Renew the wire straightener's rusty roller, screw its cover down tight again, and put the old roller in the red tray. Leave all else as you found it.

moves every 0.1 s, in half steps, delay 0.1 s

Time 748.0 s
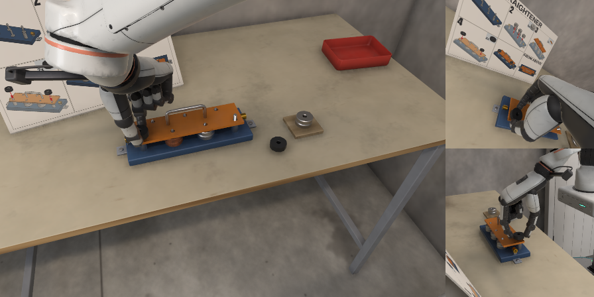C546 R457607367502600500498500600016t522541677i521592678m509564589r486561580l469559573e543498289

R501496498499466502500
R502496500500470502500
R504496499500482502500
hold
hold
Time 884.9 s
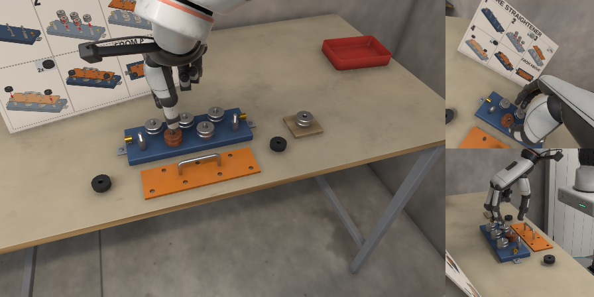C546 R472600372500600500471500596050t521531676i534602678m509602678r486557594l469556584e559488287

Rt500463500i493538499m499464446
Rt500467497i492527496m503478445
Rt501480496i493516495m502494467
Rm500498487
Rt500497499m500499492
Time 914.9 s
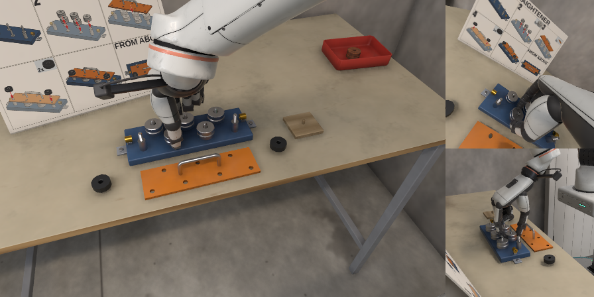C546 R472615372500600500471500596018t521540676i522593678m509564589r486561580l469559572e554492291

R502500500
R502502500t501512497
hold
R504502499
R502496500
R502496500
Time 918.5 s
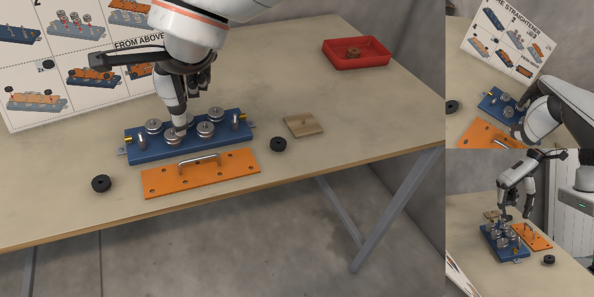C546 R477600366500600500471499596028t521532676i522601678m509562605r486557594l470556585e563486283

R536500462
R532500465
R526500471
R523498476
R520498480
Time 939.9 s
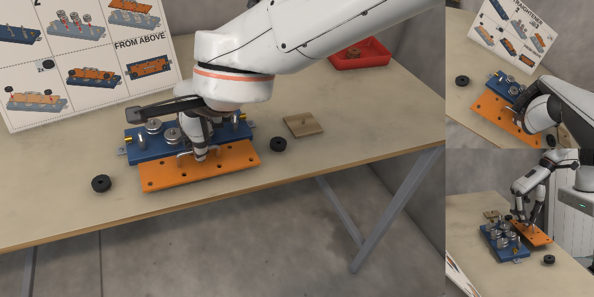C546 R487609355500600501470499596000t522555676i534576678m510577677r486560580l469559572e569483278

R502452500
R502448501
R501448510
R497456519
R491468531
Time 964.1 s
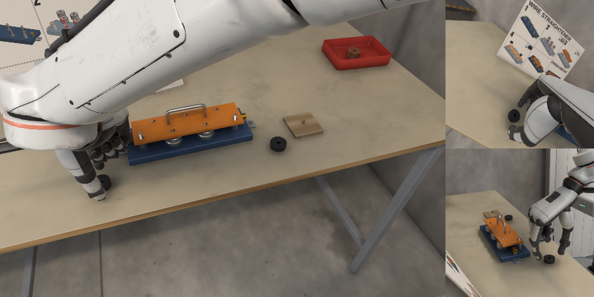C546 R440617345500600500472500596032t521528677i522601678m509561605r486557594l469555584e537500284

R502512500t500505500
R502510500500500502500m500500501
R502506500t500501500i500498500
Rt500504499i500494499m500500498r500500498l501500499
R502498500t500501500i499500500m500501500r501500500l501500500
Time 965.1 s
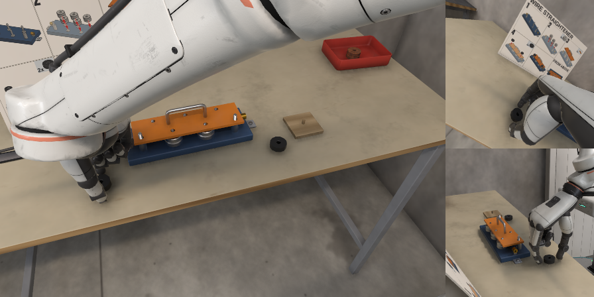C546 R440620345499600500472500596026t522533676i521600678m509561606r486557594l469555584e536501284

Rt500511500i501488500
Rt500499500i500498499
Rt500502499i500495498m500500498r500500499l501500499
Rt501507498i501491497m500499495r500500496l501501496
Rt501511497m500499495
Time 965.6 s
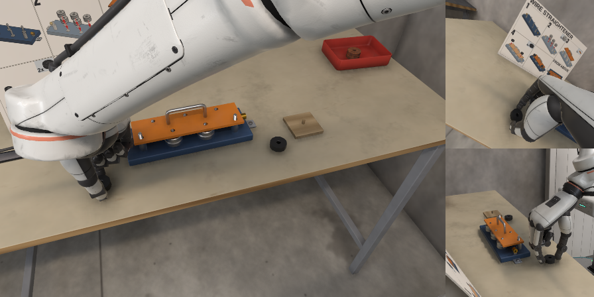C546 R440620345499600500472500596018t521538677i522591678m509562606r486557594l470555584e536501284

Rm500500495r500500496l501501496
Rt501512497i501490497m500500495r500500496l501501497
Rt500511498r500500496l501501497
Rt500510498i501489497m500500496r500501496l500501497
Rm500500496r500501496l500501497
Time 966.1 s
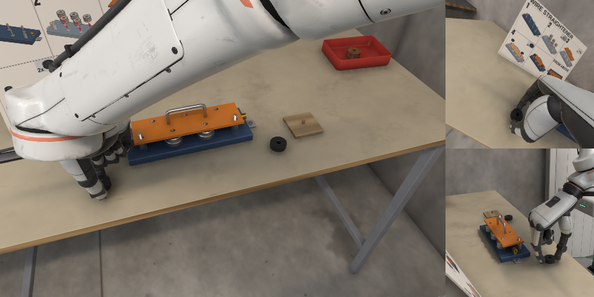C546 R440620345499600500472500596015t522539676i522591678m509561597r486557587l470557578e536501284

hold
Rm500500496r500501496l500501497
hold
R503490497m500501497r499501497l500501497
R503484497
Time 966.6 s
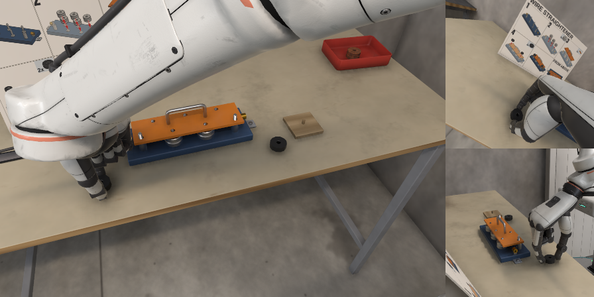C546 R440620345499600500472500596016t522539676i521591678m509561591r486558581l469559574e536501284

R504476499m500502498r499502499
R504472499
R502466500
R502460500
R502450500
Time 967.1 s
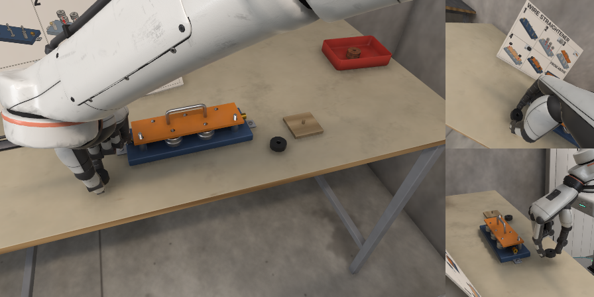C546 R440615345499600500472500596017t522539676i521591678m509563589r485560580l469560572e539498283

R505444503
R512444513
R522454527
R531470540
R537482546
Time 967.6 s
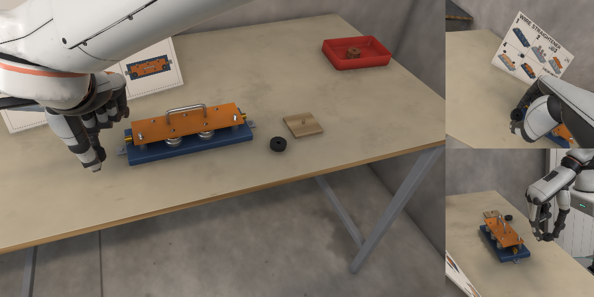C546 R442601348499600500472500596017t522539676i521591678m509564589r485560580l469560572e544495282

R542492549
R542496549
R538498544
R530498536
R526500528
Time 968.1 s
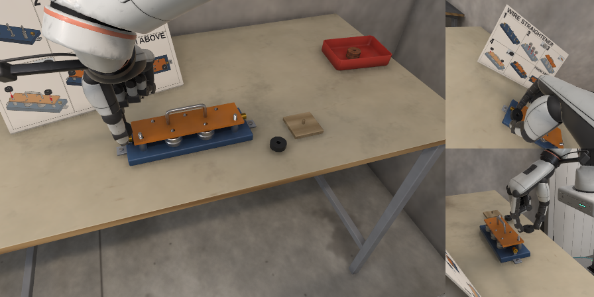C546 R452599361499600500472500596017t522539676i521591678m509564589r485560580l469560572e550492286

R522500523
R517506516502502500500
R509510510
R505512505
R502510501
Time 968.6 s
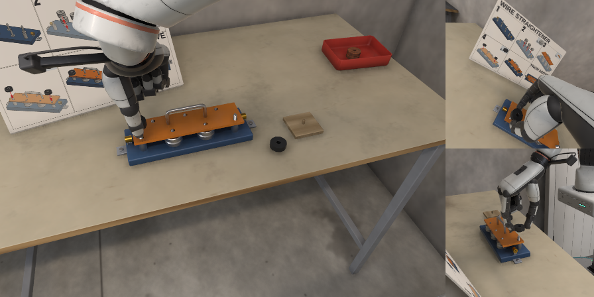C546 R457601367500600500473500596017t522539676i521591678m509564589r485560580l469560572e551492288

R502508500
R502504500
hold
hold
hold
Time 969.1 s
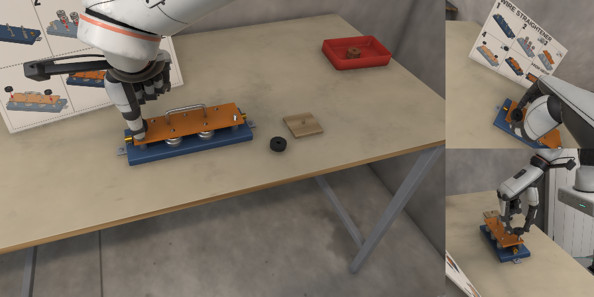C546 R457603367500600500473500596017t522539676i521591678m509564589r485560580l469560572e550493288

R501498498
R501500498
R503502497
R504502499
R504502499
hold
R502500500
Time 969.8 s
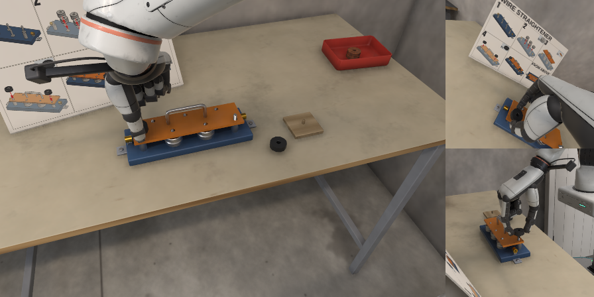C546 R457604367500600500473500596017t522539676i521591678m509564589r485560580l469560572e550493288

R502500500
R502502500
R501502498
R501502498
hold
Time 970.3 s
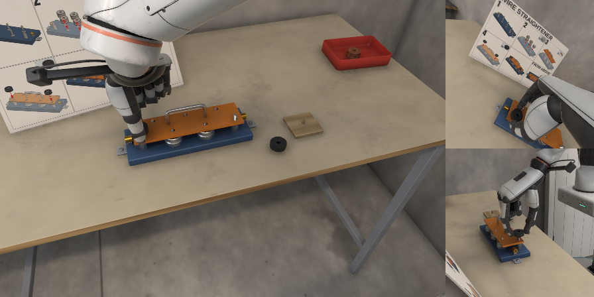C546 R457605367500600500473499596017t522539676i521591678m509564589r485560580l469560572e549493289

R502502500
R502502500
hold
R502500500
R504500499
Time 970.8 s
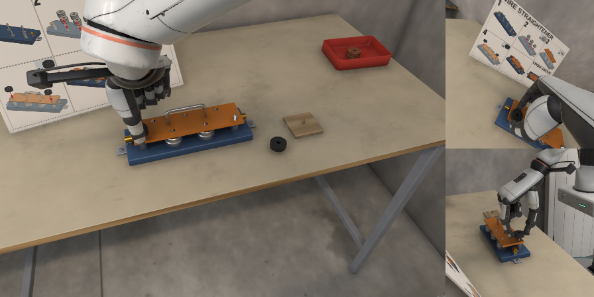C546 R457606367500600500473500596017t522539676i521591678m509564589r485560580l469560572e549494289

R504502499
hold
R503502497
R503502497
R504496499
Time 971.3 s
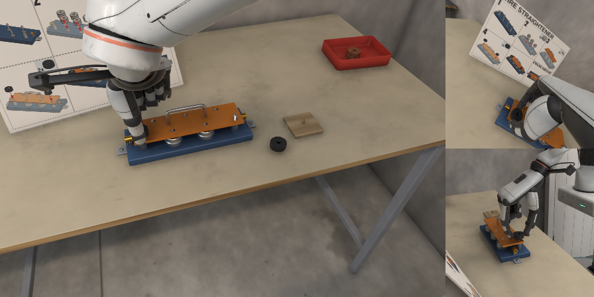C546 R457607367499600500473499596016t522540676i521591678m509564589r485560580l469560572e549494289

hold
hold
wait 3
R503496497500504500500
R503496497500508500500
R502496500500516500500
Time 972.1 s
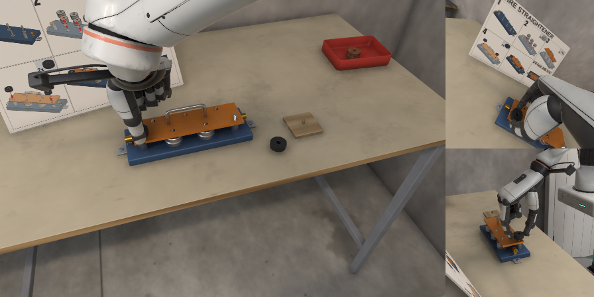C546 R457607367500600500474500597016t522540676i521591678m509564589r485560580l469560572e548494289

R502498500500524500500
R501498498500530500500
R501498498500536500500
R501496498500538498500
R501496498500536498500
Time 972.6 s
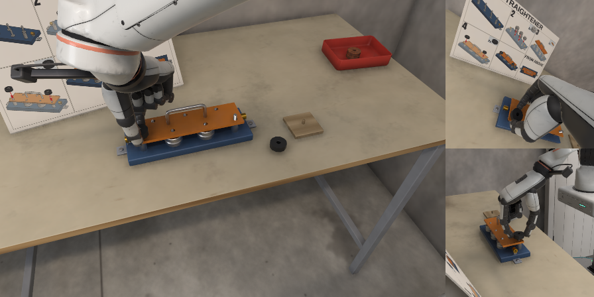C546 R456607367499600500498500600016t521540676i521591678m509564589r485560580l469560572e544497289

R501498498502536500500
R503498497502538500500
R501498498500536498500
R501498498498536499500
R501498498500536498500
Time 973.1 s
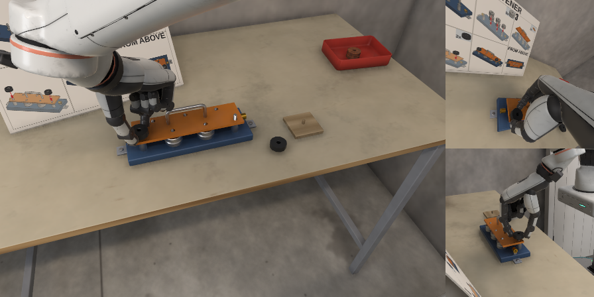C546 R456607367499600501533500595016t521540676i521592678m509564589r485560580l469560572e536503291

R501498498500536500500
R501498498500536500500
R504498499500536500500
R504498499500536498500
R504498499498536499500
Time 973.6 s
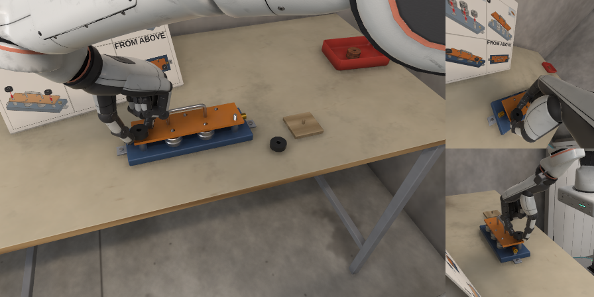C546 R456607367499600501563500578016t521540676i521592678m509564589r485560580l469560572e529511294

R502498500498536500500
R502498500500536500500
R501498498500532498500
R501498498498526500500
R503498497498518500500
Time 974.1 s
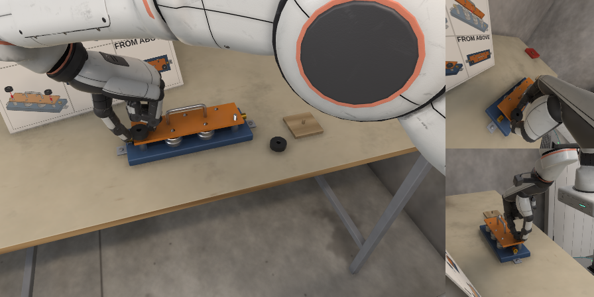C546 R456607367500600501585500552016t521540676i521592678m509564589r485560580l469560572e521523299

R503498497500512500500
hold
hold
Rt499507498i501491498
R501498498t500502499i501497499
Rt500499500i500501500
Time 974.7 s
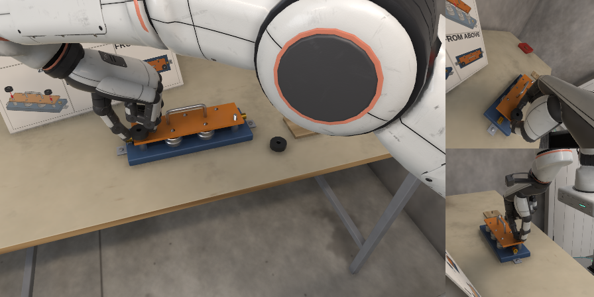C546 R456607368500600500590500544016t522540676i521592678m509564589r485560580l469560572e520527300

Rt500499500i500501500
Rt500498500i500501500
Rt500497500i500502500
Rt500495500i500505500m500499502r500499502l500499502
Rt500497500i500505499m500499508r501496504
Rm500498512r500498508l501497507
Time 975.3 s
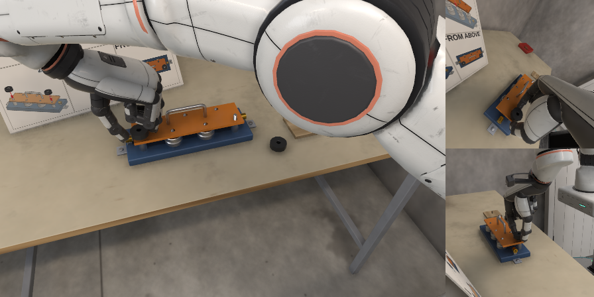C546 R456607367500600500590500544022t522536676i521596678m509563589r485560580l469559572e520527300

Ri500501500m500498510r500499506l501498504
Rm499500507r500500504l501498507
R504498499500494500500i500499500r500500503l501499506
R502498500500486500500m500501503r500500503
R502496500500474500500r500500503
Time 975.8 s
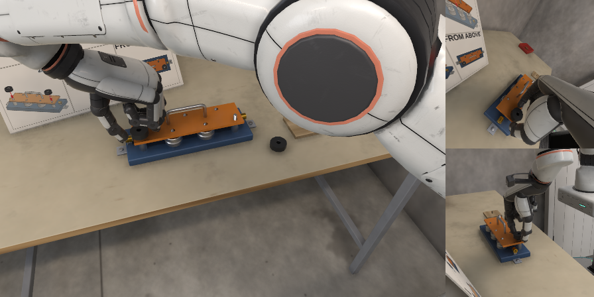C546 R456607367500600500589500545025t521535676i522600678m509561603r486557589l469556582e520527300

R501498498500464500500m500500502r500500503l500500501
R503496497500454502500r500500503
R503496497500446502500
R504494499500444502500
R502496500500444502500
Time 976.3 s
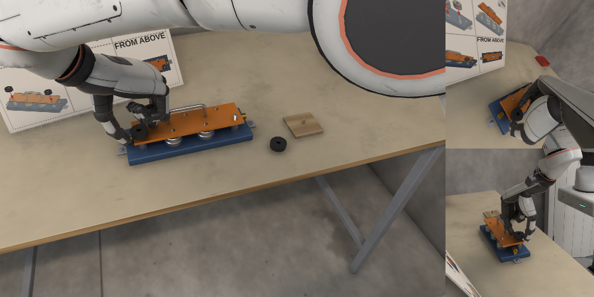C546 R456607367500600499571500571025t521535676i522599678m509561605r486557593l469555584e527514295

R502496500502444501500
R504496499502444501500
R504496499500446502500
R504496499500446502500
R502496500500444502500
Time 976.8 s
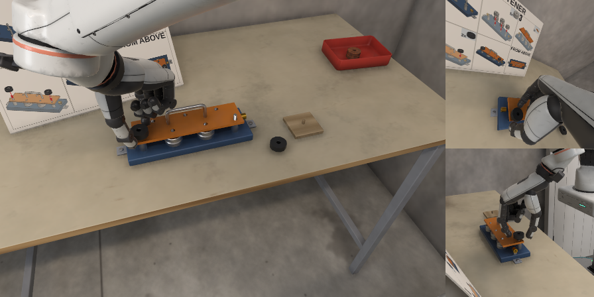C546 R456607367500600500520500598025t521535676i522599678m509561605r486557594l469555584e539501290

R504496499500444502500
R504496499500444502500
R504496499500446502500
R504496501500452502500
R502496501499458502500
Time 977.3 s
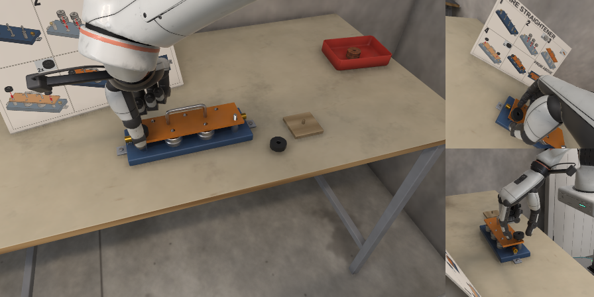C546 R457607366501600500472500596025t521535676i522599678m509561605r486557594l469555584e549494289

R502498501499468502500
R504498501499482502500
R504496499500492502500
R504496499500498502500
hold
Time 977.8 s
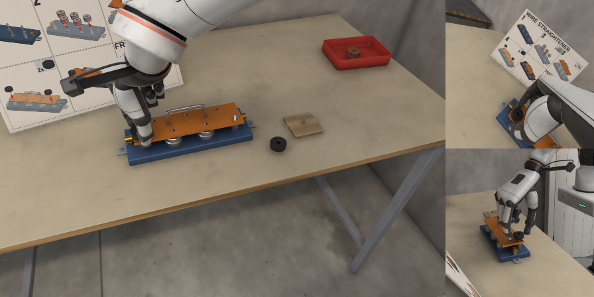C546 R457607367501600500445500584025t521535676i522599678m509561605r486557594l469555584e553492290

Rt500501500i500499500
Rt500507500i500493500
R502498500t500511500i500490500
Rt500510500i500489500
Rt500498500i499500500
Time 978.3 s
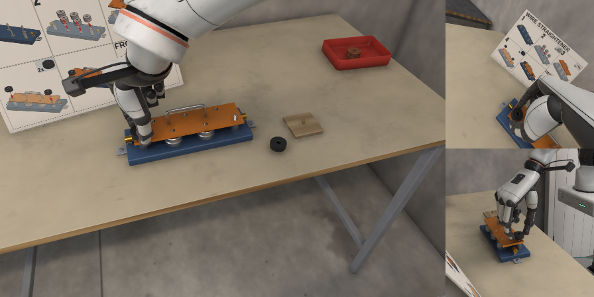C546 R457607367500600500445500584016t521540676i522594678m509561605r486557594l469555584e553492290

Rt500501499i500497499m500501499r500500498l501500499
Rt501506498i501493498m500500495r500500496l501501496
Rt501508498i501492498r500500496
Rt501510498i502490497m500500495r500500496l501501496
Rm500500495r500500496l501501497
